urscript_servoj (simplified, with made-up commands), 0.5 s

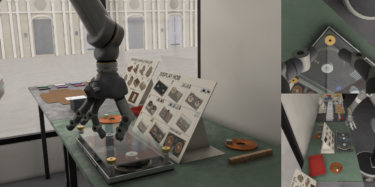R joints -28 36 -50 127 35 44 158, 463 -112 1009, 0 0 -100, -70 71 1, 36, tips 0 -31 176, 30 123 159, 0 28 178, -30 123 159. Torso joints 896. Base. Camera 301 -994 1292, 28 94 -19, 96 -29 -4
servoj([-0.4804, 0.6297, -0.8648, 2.2129, 0.6163, 0.7740, 2.7561])
rq_move(195)
set_thumb([0.000, -0.031, 0.176])
set_index([0.030, 0.123, 0.159])
set_middle([0.000, 0.028, 0.178])
set_ring([-0.030, 0.123, 0.159])
set_torso([0.896])
set_base([0.000, 0.000, 0.0000])

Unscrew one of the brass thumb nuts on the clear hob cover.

servoj([-0.6319, 0.8474, -1.0297, 2.2273, 0.9084, 0.9134, 2.8734])
set_index([0.030, 0.125, 0.156])
set_ring([-0.030, 0.125, 0.156])
set_base([0.000, 0.000, -0.0003])
